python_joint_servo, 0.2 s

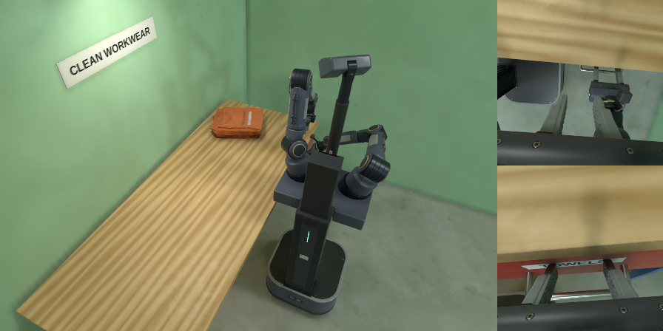R joints -3 98 36 70 -56 19 -38, 461 225 744, 0 64 -77, 100 0 0, 60. L joints -45 21 -50 120 -5 45 91, 371 225 1013, 0 0 -100, 100 0 0, 34. Torso joints 580. Base. Camera -1203 -139 2184, 66 32 -68, 42 -91 -1
right.servo_j([-0.050, 1.718, 0.630, 1.213, -0.984, 0.335, -0.661])
right.gripper.move(0.060)
left.servo_j([-0.779, 0.371, -0.867, 2.089, -0.096, 0.789, 1.586])
left.gripper.move(0.034)
torso.move(0.580)
base.move(0.000, 0.000, 0.000)

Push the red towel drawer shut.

right.servo_j([-0.063, 1.730, 0.639, 1.195, -0.988, 0.338, -0.653])
left.servo_j([-0.776, 0.372, -0.866, 2.088, -0.095, 0.789, 1.583])
base.move(0.000, 0.000, -0.001)
